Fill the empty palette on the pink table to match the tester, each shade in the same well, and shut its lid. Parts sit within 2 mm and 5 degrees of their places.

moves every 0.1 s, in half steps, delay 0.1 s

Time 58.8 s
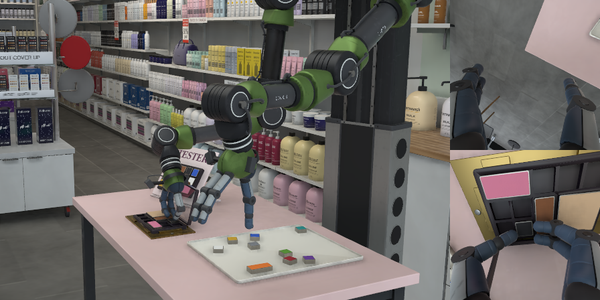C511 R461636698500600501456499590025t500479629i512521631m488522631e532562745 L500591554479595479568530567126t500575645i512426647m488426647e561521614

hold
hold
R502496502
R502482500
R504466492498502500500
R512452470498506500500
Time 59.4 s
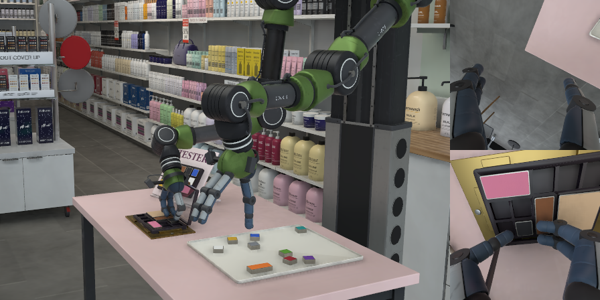C511 R461636698500600501456499590034t500474629i512525631m488525630e532562745 L500591554479595479568530567126t500575645i512426647m488426647e561521614

R522452444500512500500
R535464414500516500500
R543480394500520500500
R553492386498522500500
R561496392498524500500
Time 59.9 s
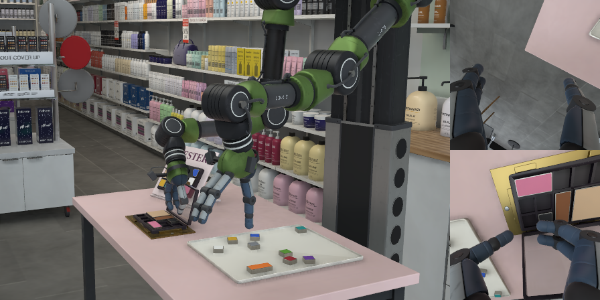C511 R466628685500600501463499593034t500474629i512525631m488525630e534562745 L500591554479595479568530567126t500575645i512426647m488426647e561521614

R579498419498522500500
R594498447498522500500
R612500475498522500500
R624500491498522500500
R632500497498522500500
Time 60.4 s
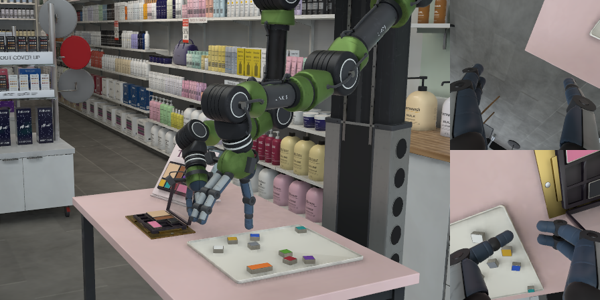C511 R482628669500600501479499598034t500474629i512525631m488525630e539562748 L500591553479595479568530567126t500575645i512426647m488426647e561521614

R632500499498522500500
R630502499498524500500
R622506499498522500500
R604516499498518500500
R580526499498514498500
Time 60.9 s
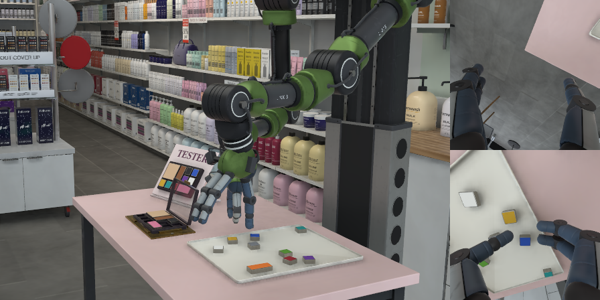C511 R509628668499600500496500600034t500474629i512525631m488525630e546560763 L500591554479595479568530567126t500575645i512426647m488426647e561521614

R552532500500510498500
R528530502
R512520502
hold
hold
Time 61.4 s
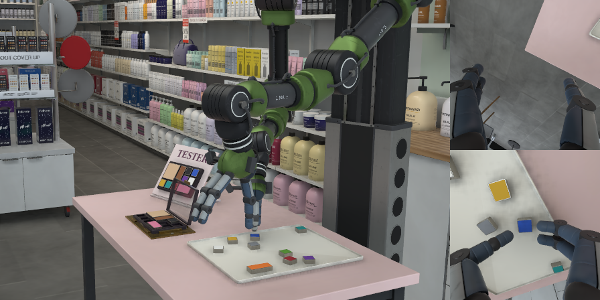C511 R520634668500600500503500600034t500474629i512525631m488525630e544560767 L500591554479595479568530567126t500575645i512426647m488426647e561521614

hold
R500508502
R500516502
R500520500
R502520500
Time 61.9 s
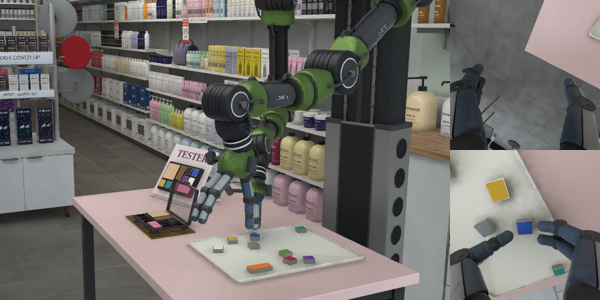C511 R520636668500600500503500600034t500474629i512525631m488525630e544560767 L500591554479595479568530567126t500575645i512426647m488426647e561521614

R502516500
R502512502
R502506502
R502504502
hold
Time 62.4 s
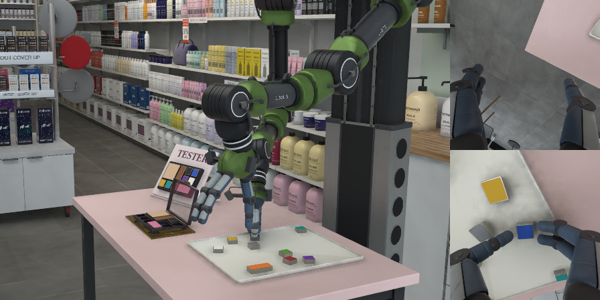C511 R520639668500600500503500600034t500474629i512525631m488525630e544560766 L500591554479595479568530567126t500575645i512426647m488426647e561521614

hold
hold
Rt500504500i500495499m500496500
Rt500511500i500487499m500488500
Rt500511500
Rt500501500i500499500m500499500
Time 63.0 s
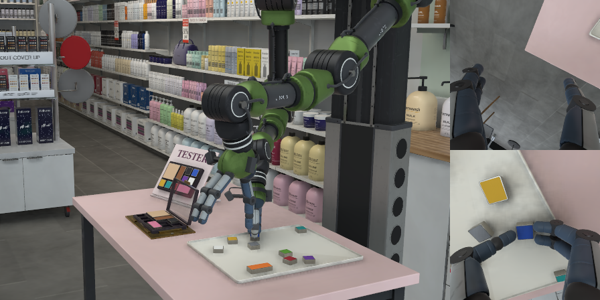C511 R520639668500600500503500600020t500481629i512518631m488519631e543560766 L500591554479595479568530567126t500575645i512426647m488426647e561521614

Rt500501499i500499499m500499499
Rt500503498i500498498m500498498
Rt500505498i500495498m500495498
Rt500505498
Ri500495498
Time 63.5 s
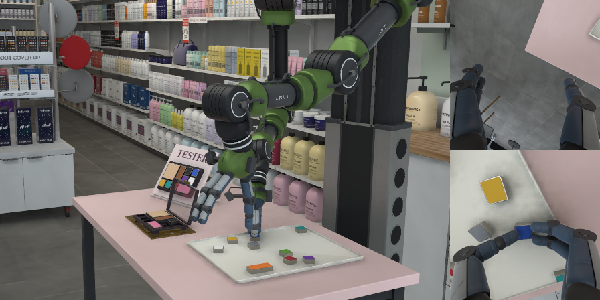C511 R520639668500600500503500600017t500483628i512517630m488517630e544560766 L500591554479595479568530567126t500575645i512426647m488426647e561521614

R500498502
R500492502
R498476502t500506498
R494458502
R472444502500494500500
R446442506500488500500
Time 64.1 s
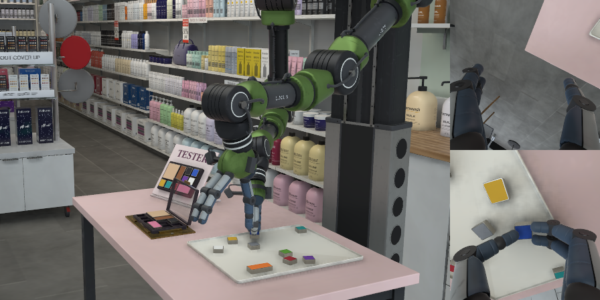C511 R520636668500600500503500600017t500483629i512516630m488517630e544560766 L500591554479595479568530567126t500575645i512426647m488426647e561521614

R410454505500480500500
R384472505500476500500
R368488505500472500500
R364498507500470500500
R364500507500470502500
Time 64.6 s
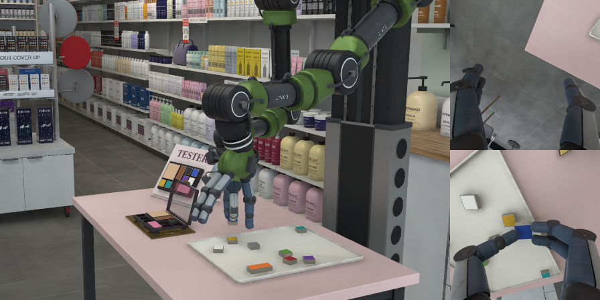C511 R502628669500600500489500599017t500483629i512516630m488517630e546561759 L500591554479595479568530567126t500575645i512426647m488426647e561521614

R366498511500470502500
R380496525500474502500
R400496545500476500500
R422498573500476500500
R439500594502474502500
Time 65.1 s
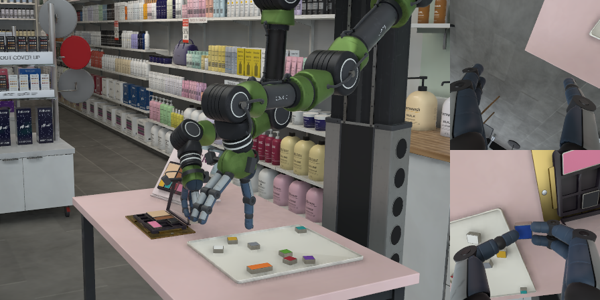C511 R475628672500600500469500595017t500483629i512516630m488517630e535562745 L500591553479595479568530567126t500575645i512426647m488426647e561521614

R455510596502476502500
R469518582502480502500
R482528556
R490528532
R496520514502498500500
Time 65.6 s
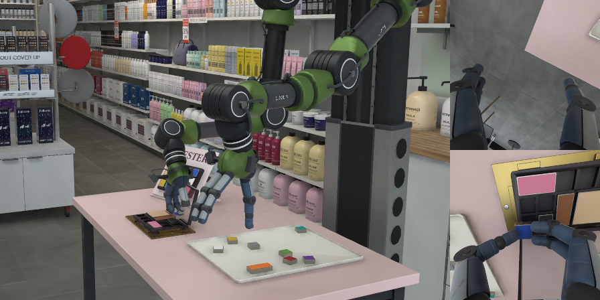C511 R465630689500600500455500589017t500483629i512516630m488517630e533562745 L500591554479595479568530567126t500575645i512426647m488426647e561521614

R500510504
hold
Rt500507496i500496499m500497499
hold
hold
